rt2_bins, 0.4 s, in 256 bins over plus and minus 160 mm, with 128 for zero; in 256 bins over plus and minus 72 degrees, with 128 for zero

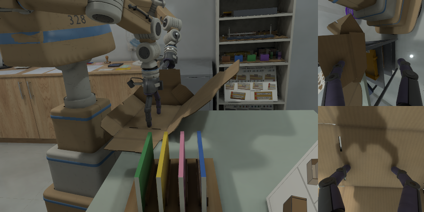R 338 -27 817, 0 0 -100, -8 100 0, 101, tips 0 -59 146, 0 58 146. L 303 227 872, 4 -64 -77, -5 77 -64, 126, tips 0 74 146, 0 -74 147. Base. Camera 683 -842 1169, -35 88 -33, 94 34 -7

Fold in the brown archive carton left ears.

0 128 128 128 128 128 128 39 128 128 128 128 128 128 135 99 126 121 128 128 0 128 128 128 128 128 128 128 128 128
